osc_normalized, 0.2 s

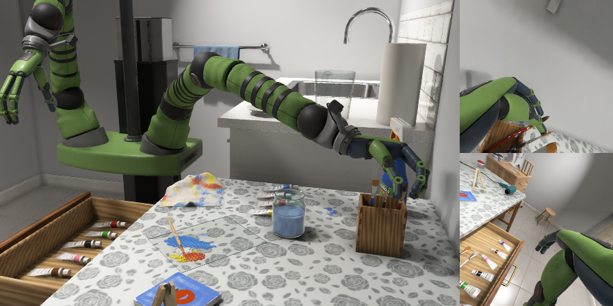R 623 93 225, 0 0 -100, 100 0 0, 118, tips 15 -28 141, 23 110 144, 6 110 144. L 697 950 146, 81 34 -48, 33 -94 -12, 18, tips 15 -25 147, 24 -57 144, 6 -58 144. Camera 1455 835 423, -92 -26 -29, -27 96 0

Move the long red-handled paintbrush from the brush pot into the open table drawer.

[0.000, 0.000, 0.000, 0.000, 0.000, 0.000, -1.00, 0.000, 0.000, 0.000, 0.000, 0.000, 0.000, 0.000, 0.000, 0.000, -0.025, 0.001, -0.039, 0.000, 0.000, 0.000, 0.71, 0.000, 0.000, 0.000, 0.000, 0.000, 0.000, 0.000, 0.000, 0.000]
